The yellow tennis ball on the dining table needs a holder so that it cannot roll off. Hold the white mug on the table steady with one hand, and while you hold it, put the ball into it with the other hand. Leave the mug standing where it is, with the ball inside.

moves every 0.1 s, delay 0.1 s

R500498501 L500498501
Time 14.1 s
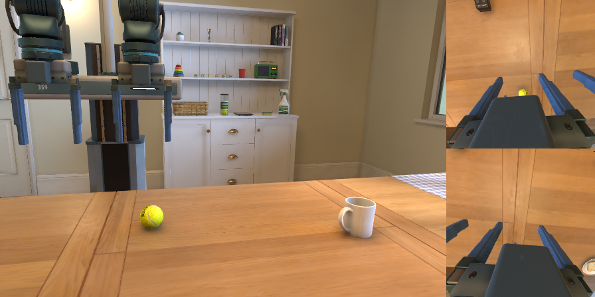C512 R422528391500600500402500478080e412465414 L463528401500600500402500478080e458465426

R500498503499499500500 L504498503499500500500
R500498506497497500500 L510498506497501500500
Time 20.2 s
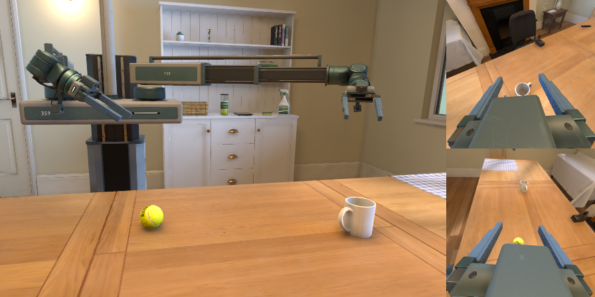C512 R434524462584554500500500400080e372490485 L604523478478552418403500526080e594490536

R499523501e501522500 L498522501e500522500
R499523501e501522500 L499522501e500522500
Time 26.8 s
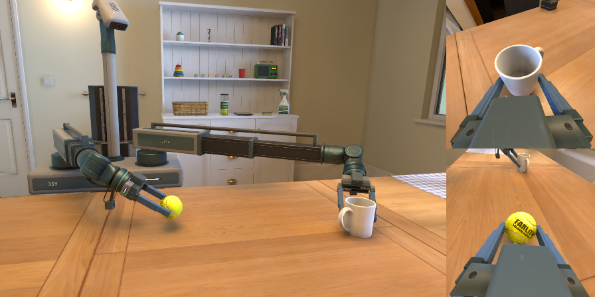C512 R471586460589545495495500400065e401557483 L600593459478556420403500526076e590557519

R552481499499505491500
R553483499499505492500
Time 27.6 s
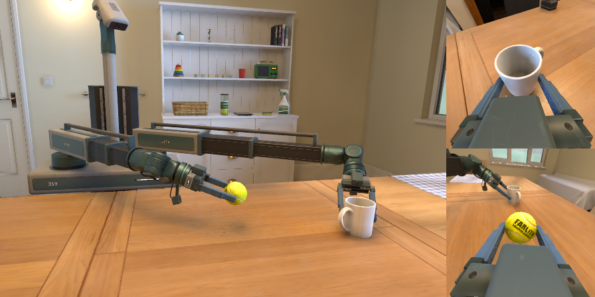C512 R518575459594528482481500402065e440557487 L600593459478556420403500526076e590557519

R553490500499504496500
R553490499499504496500
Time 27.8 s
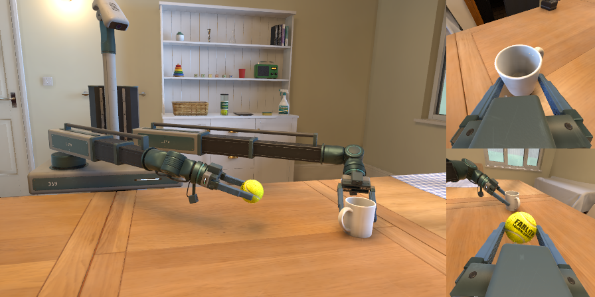C512 R530574459594526478478500403065e451557488 L600593459478556420403500526076e590557519

R552491499499504497500
R552491499499504497500
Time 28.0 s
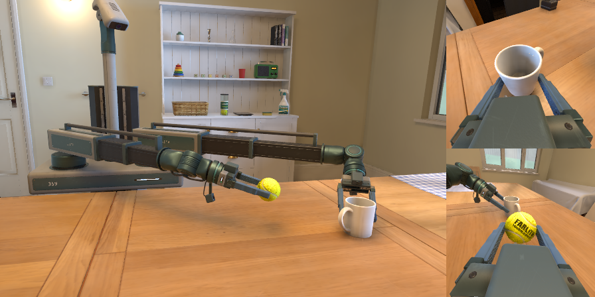C512 R541572459594523475475500403065e462557488 L600593459478556420403500526076e590557519

R553492499499504497500
R553493500499504498500
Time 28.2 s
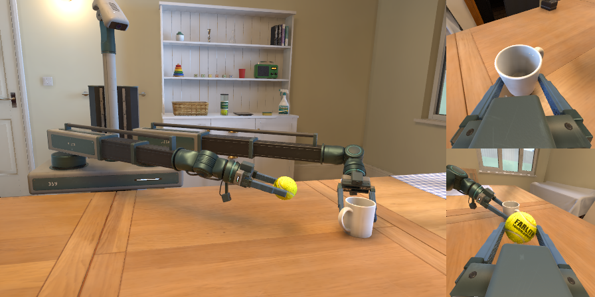C512 R553571459594521473472500404065e473557489 L600593459478556420403500526076e590557519

R553493500499504498500
R552493499499503498500
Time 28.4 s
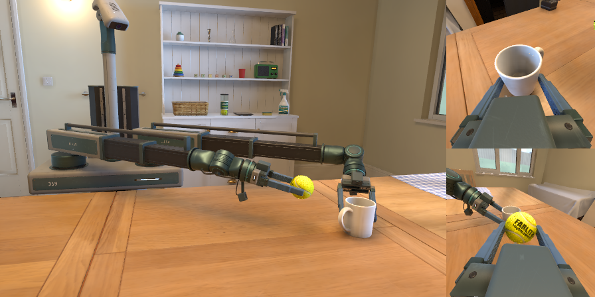C512 R565570459593520470469500405065e485557490 L600593459478556420403500526076e590557519

R552494500499503498500
R549495499500503499500
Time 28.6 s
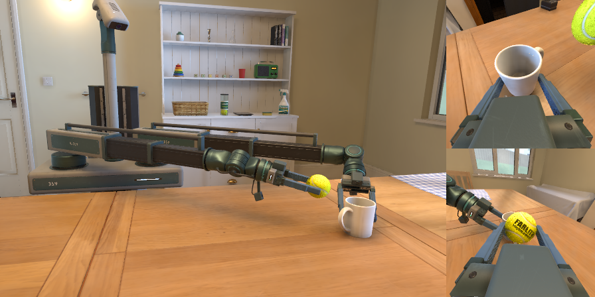C512 R577569459593518468467500406065e496557491 L600593459478556420403500526076e590557519

R546496500500503499500
R538496499
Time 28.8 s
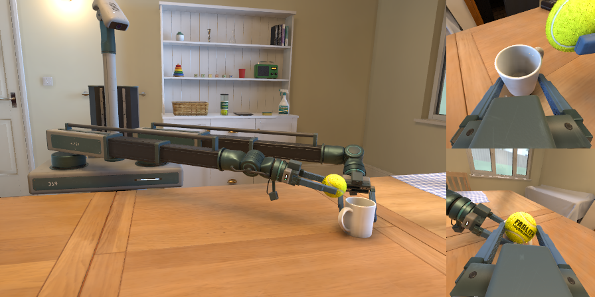C512 R587569459592518466465500406065e507557491 L600593459478556420403500526076e590557519

R530496501500502499500
R521497500 L499497500
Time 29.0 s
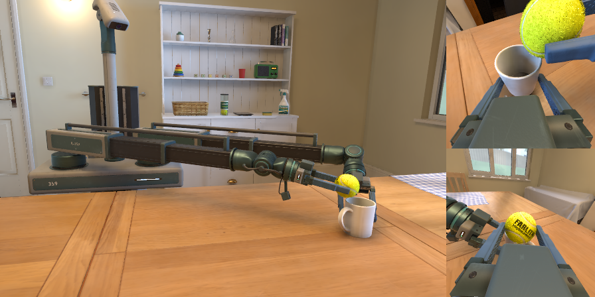C512 R593569459592518465464500407065e511557491 L600593459478556420403500526076e590557519

R514497500500501500500
R506498500
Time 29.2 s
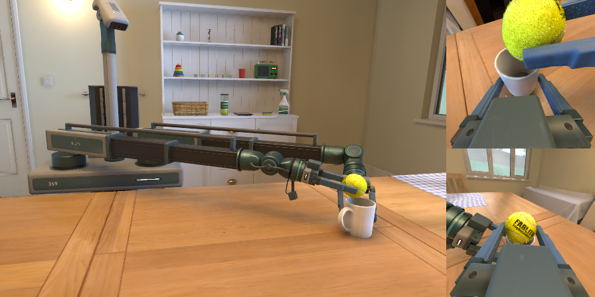C512 R598569459592517464463500407065e518557492 L600593459478556420403500526076e590557519

R502498501
hold
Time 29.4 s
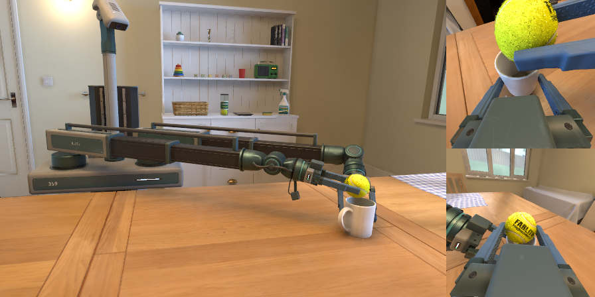C512 R598569459592518464463500407065e518557492 L600593459478556420403500526076e590557519

R499497501
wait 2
R498501499500500502500
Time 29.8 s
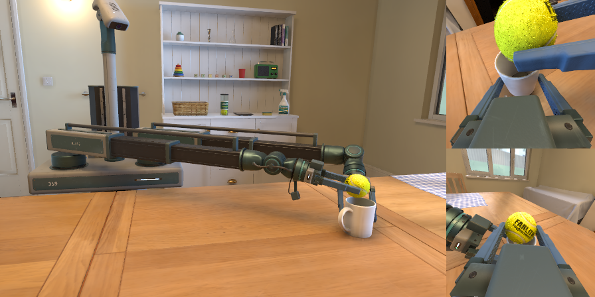C512 R598569459592517464463500407065e518557492 L600593459478556420403500526076e590557519

R497505498501501503500
R497506498502501504500
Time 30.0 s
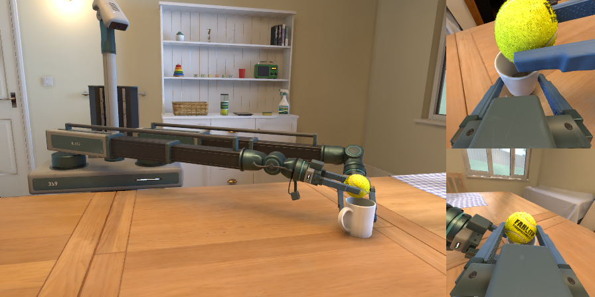C512 R598570459591518464463500407065e518557492 L600593459478556420403500526076e590557519

R498505499502500503500
R498504499501500503500
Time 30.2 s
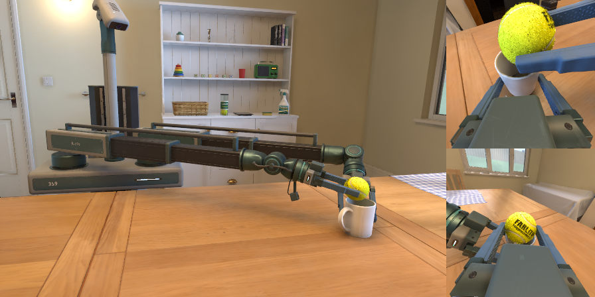C512 R598571458591521463462500407065e519557492 L600593459478556420403500526076e590557519

R498502499501500502515
hold
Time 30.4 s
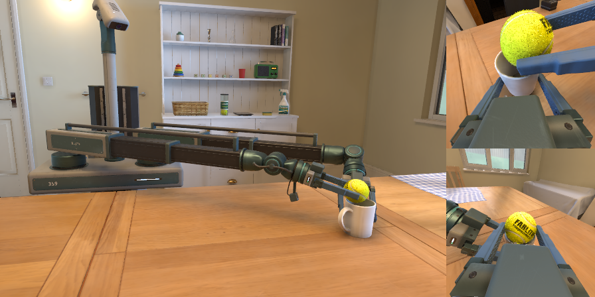C512 R598573458590524464462500407065e519557491 L600593459478556420403500526076e590557519

R499498500
hold
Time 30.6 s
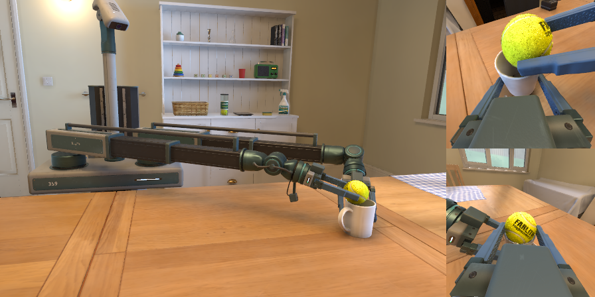C512 R597573458590525464462500407072e519557491 L600593459478556420403500526076e590557519

hold
hold
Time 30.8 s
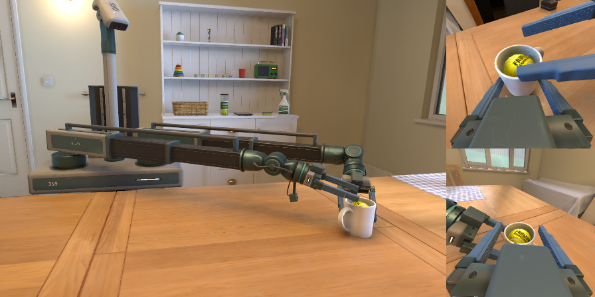C512 R598573458590525464462500407080e519557491 L600593459478556420403500526076e590557519

hold
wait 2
R492493501499500498500
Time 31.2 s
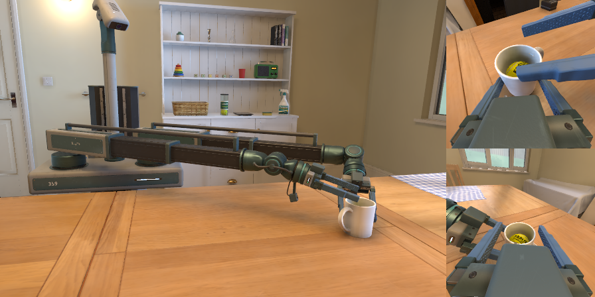C512 R598573458590525464462500407080e519557491 L600593459478556420403500526076e590557519

R483489502498500497500
R473489503498500496500
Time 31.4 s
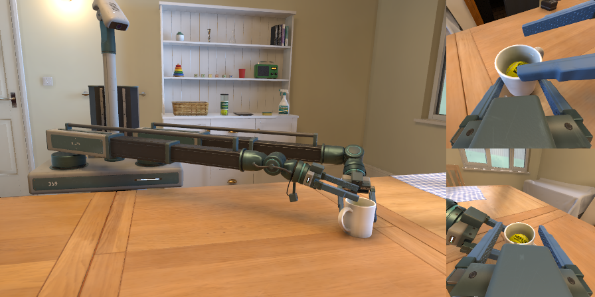C512 R597573458590523464462500407080e518557491 L600593459478556420403500526076e590557519

R467489504498500496500 L499497500500500499514
R466492504
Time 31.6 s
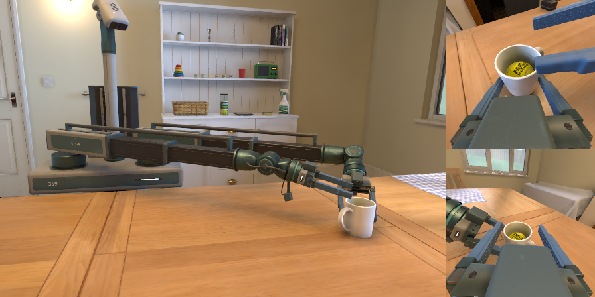C512 R589570459591520463462500407080e508557492 L600593459478556420403500526076e590557519

R469495504
R476496503 L500497500500500500500
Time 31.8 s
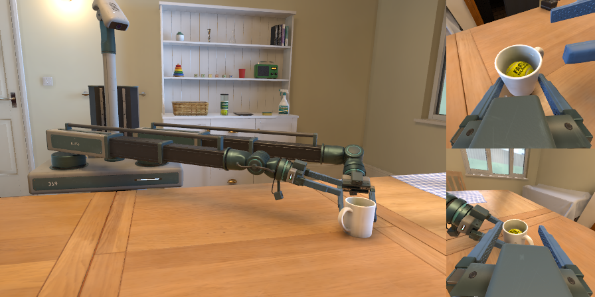C512 R582569459591518463462500407080e501557493 L600593459478556420403500526076e590557519

R483497502
R491497502 L499497501
